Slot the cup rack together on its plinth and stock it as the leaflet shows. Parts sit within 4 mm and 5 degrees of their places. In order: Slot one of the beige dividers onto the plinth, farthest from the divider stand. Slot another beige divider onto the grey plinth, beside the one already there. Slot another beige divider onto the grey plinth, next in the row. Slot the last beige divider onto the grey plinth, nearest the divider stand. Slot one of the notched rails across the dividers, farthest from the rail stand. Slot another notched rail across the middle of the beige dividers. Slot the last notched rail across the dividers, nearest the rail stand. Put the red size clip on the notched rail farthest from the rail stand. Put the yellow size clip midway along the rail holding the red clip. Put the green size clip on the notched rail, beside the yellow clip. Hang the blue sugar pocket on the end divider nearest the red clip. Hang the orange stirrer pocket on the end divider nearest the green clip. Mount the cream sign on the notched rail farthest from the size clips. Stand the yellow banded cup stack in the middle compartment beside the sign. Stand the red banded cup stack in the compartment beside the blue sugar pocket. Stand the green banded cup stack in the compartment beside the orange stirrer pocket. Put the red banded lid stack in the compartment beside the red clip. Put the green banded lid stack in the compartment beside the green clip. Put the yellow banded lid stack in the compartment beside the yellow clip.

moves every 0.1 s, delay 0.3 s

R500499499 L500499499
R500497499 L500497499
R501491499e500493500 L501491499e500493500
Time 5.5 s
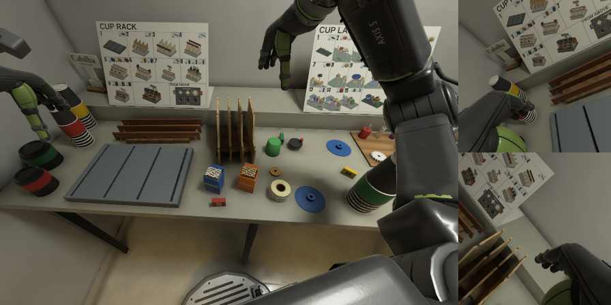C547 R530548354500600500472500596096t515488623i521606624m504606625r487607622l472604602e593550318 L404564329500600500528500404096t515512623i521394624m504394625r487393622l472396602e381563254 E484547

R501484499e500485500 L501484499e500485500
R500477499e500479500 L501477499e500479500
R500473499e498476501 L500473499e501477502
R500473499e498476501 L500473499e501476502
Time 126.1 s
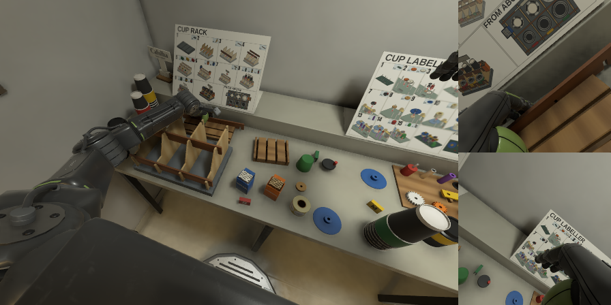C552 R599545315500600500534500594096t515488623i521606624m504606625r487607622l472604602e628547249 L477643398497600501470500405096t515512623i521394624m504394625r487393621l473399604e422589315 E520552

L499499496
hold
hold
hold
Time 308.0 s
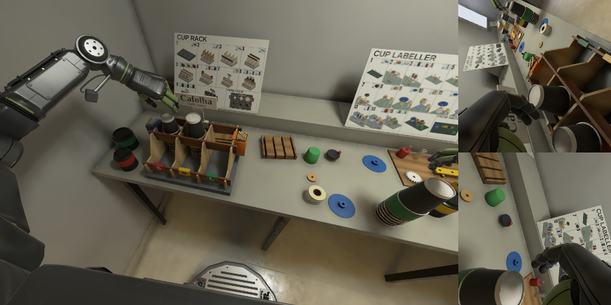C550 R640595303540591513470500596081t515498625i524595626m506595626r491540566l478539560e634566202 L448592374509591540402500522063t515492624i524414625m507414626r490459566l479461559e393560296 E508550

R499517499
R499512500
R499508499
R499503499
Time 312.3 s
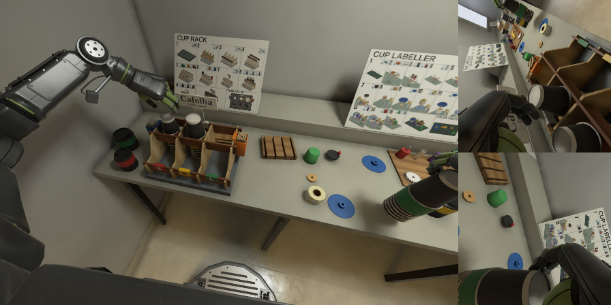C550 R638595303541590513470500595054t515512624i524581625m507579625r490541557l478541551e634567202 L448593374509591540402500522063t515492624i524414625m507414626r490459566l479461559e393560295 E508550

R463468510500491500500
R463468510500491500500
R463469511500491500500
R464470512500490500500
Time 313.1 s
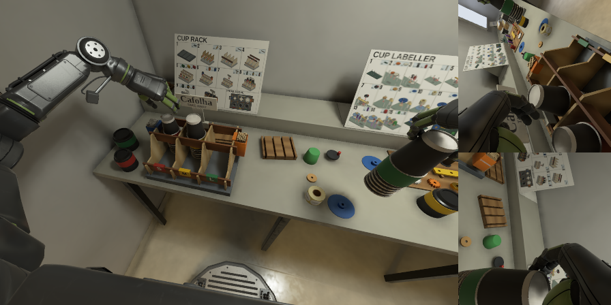C550 R611569313537590522448500585054t515512625i524581625m507579625r490543556l478541551e638552220 L448593374509591540402500522063t515492624i524414625m507414626r490459566l479461559e393560295 E508550

R457487516500490500500
R457490517500490500500
R457494519500490500500
R457495520500490501500
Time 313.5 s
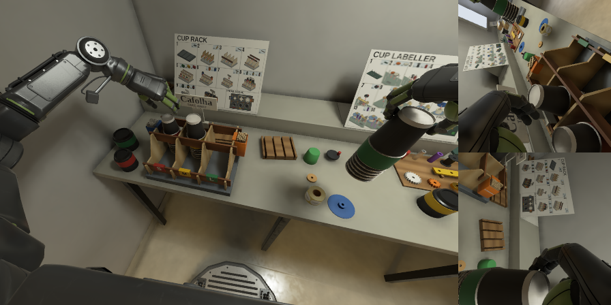C550 R594559319533590527436501576054t515512625i524581625m507579625r490543556l478541551e637540232 L448593374509591540402500522063t515492624i524414625m507414626r490459566l479461559e393560295 E508550

R457496520500490501500e484479533
R456497519501490500500
R456498518501490500500
R456498519500490500500
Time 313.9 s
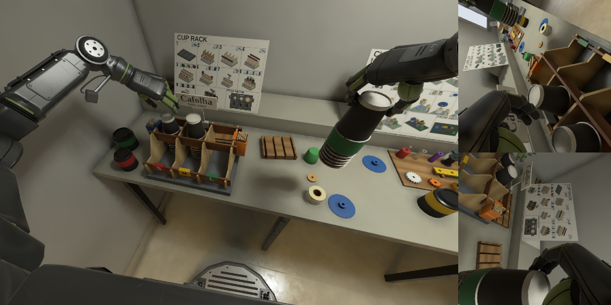C550 R575556328529591531425501566054t515512625i524581625m507579625r490543556l478541551e632530246 L448593374509591540402500522063t515492624i524414625m507414626r490459566l479461559e393560295 E508550

R457497520500490500500e475486533
R457498520501490500500
R457498519501490501500
R457498519500490501500
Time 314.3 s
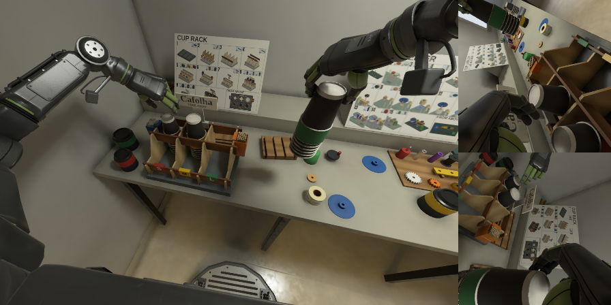C550 R559556335525591534417501556054t516512625i524581625m507579625r490543556l478541551e623523261 L448593373509591540402500522063t515492624i524414625m507414626r490459566l479461559e393560295 E508550

R457498519500491500500e468495530
R457498518501491500500
R457499516501492500500
R458499516500493500500
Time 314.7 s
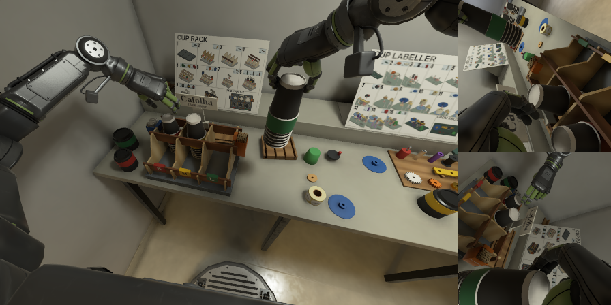C550 R537556345519591538409502541054t516512625i524581625m507579625r490543556l478541551e611519274 L448593373509591540402500522063t515492624i524414625m507414626r490459566l479461559e394560295 E508550

R458498516500494500500t500523496m499489498e462500523
R460498515501495501500
R462499514501496501500
R468500513501497500500
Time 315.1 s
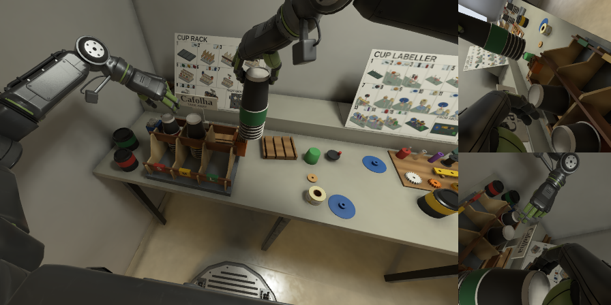C550 R518556353515591539405502530054t516512625i524581625m507579625r490543556l478541551e596518286 L448593373509591540402500522063t515492624i524414625m507414626r490459566l479461559e394560295 E508550

R476501510501497500500
R484504506
R492508502e490504504
R497511500
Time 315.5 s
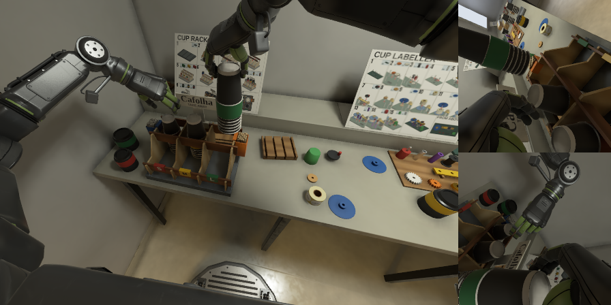C550 R502556360512591540403502524054t515512624i524582625m506579625r490543556l478541551e581520294 L448593373509591540402500522063t515492624i524414625m507414626r490459566l479461559e394560294 E508550

R499511498
R500511498500499500500
R501509499
R501505499
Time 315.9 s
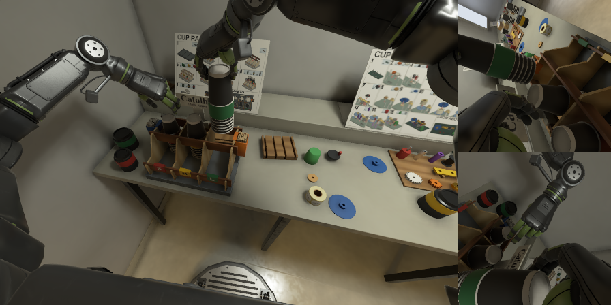C550 R497559362511591541403502523054t515512624i524582625m506579626r490543556l478541551e576521296 L448593373509591540402500522063t515492624i524414625m507414626r490459566l479461559e394560294 E508550

R501502499
hold
hold
hold
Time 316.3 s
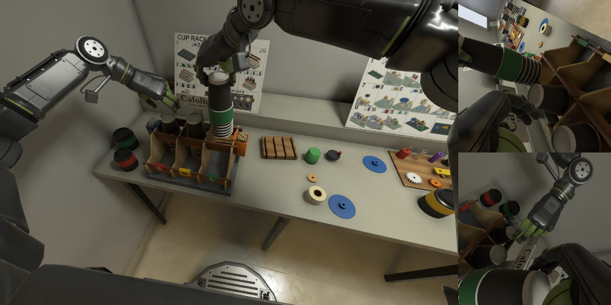C550 R496564362511591541402502522054t515512624i524582625m506579626r490543556l478541551e577523296 L448593373509591540402500522063t515492624i524414625m507414626r490459566l479461559e394560294 E508550

hold
R502498498
R503498497
hold
hold
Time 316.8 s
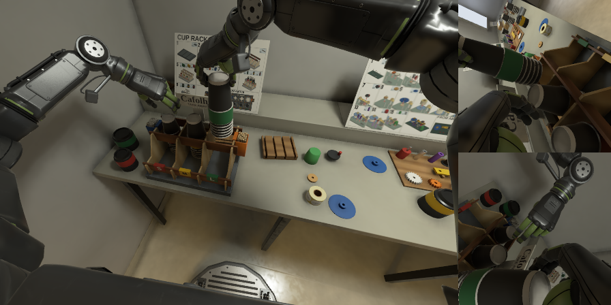C550 R496564362511591541402502522054t515512624i524582625m506579626r490543556l478541551e577523296 L448593373509591540402500522063t515492624i524414625m507414626r490459566l479461559e394560295 E508550

hold
R501501499500500501500
R501504500
R501507501
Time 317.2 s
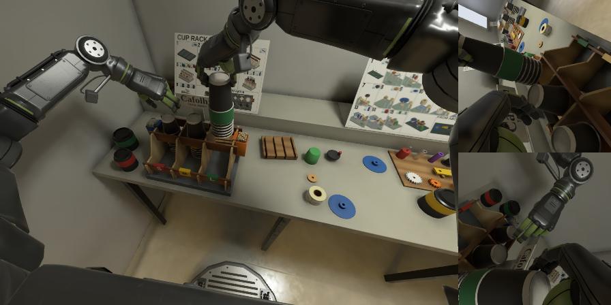C550 R497564362511591541402502522054t515512624i524582625m506579626r490543556l478541551e577523296 L448593373509591540402500522063t515492624i524414625m507414626r490459566l479461559e394560295 E508550

R501508501500500501500
R501509500e499503502
R501511499
R501512498
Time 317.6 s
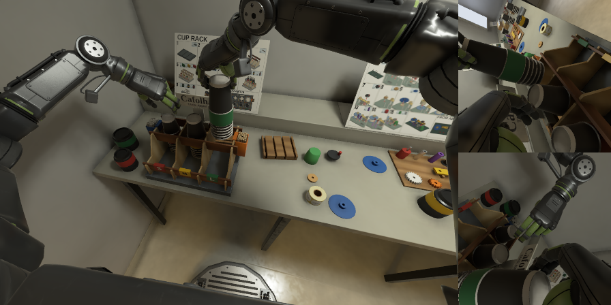C550 R497566363510591541402501522054t515512624i524582625m506579626r490543556l478541551e578525297 L448593373509591540402500522063t515492624i524414625m507414626r490459566l479461559e394560295 E508550

R501513498
R501512499
R501512499
R501512498
